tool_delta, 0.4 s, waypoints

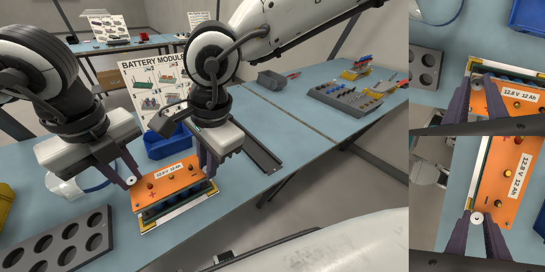R 7 307 186, 0 100 0, -57 0 82, 24. L -179 307 157, 0 100 1, 64 -1 76, 24. Base. Camera 426, 0 71 70, 100 0 0

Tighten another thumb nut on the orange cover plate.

R500500499500500569489 L499499500501500570489 B500500500
